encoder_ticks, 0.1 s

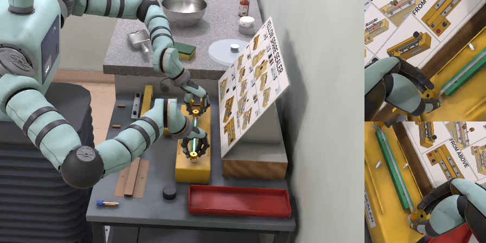R joints 59 57 -59 108 69 -67 57, 520 -144 889, 0 0 -100, 87 48 0, 17, tips 13 23 104, 18 52 105, 4 54 106. L joints 75 41 -76 105 63 -90 113, 525 58 889, 3 -3 -100, -100 1 -3, 16, tips 12 -23 104, 18 -50 105, 3 -53 105. Torso joints 250. Base. Camera 491 -1170 1769, -1 80 -60, 100 4 4
2715,2693,1380,3281,2830,1281,2698,17,13,23,104,18,52,105,4,54,106,2898,2519,1187,3241,2764,1026,3331,16,12,-23,104,18,-50,105,3,-53,105,250,0,0,2048

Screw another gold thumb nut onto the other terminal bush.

2715,2693,1380,3281,2830,1281,2698,24,13,20,104,18,56,105,4,57,106,2898,2519,1187,3241,2764,1026,3331,22,12,-21,104,18,-54,105,3,-56,105,249,0,0,2048
